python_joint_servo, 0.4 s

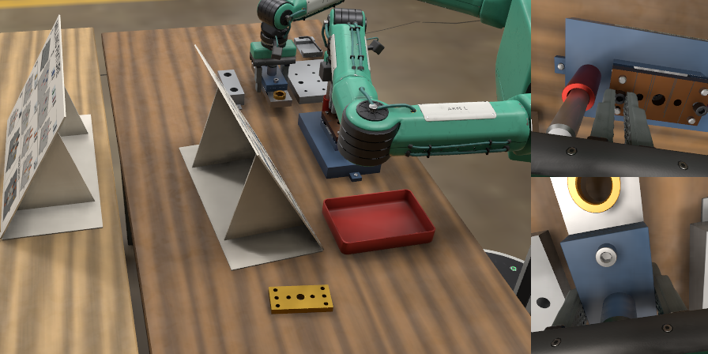R joints 91 26 -96 76 -88 85 -64, 701 -143 28, 0 0 -100, 92 39 0, 56. L joints 90 22 -84 105 90 -96 104, 525 19 90, 1 0 -100, -37 93 0, 11. Torso joints 523. Camera 508 1461 958, 9 -79 -61, -99 -16 5
right.servo_j([1.595, 0.459, -1.667, 1.323, -1.535, 1.484, -1.113])
right.gripper.move(0.056)
left.servo_j([1.570, 0.385, -1.469, 1.826, 1.579, -1.669, 1.824])
left.gripper.move(0.011)
torso.move(0.523)

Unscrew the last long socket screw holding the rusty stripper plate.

right.servo_j([1.603, 0.462, -1.663, 1.329, -1.531, 1.491, -1.111])
right.gripper.move(0.046)
left.servo_j([1.568, 0.386, -1.472, 1.832, 1.583, -1.663, 2.734])
left.gripper.move(0.000)
torso.move(0.524)
